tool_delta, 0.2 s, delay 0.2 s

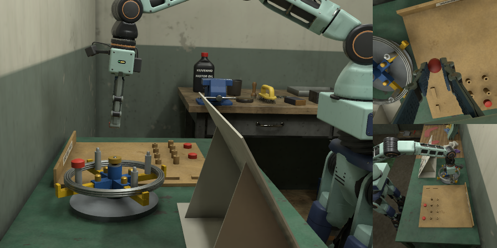R -178 235 1143, -10 100 -2, -16 0 99, 26. Base. Camera 1249, 1 21 98, 100 -4 0

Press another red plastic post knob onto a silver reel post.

R521435492500500495488 B500500500
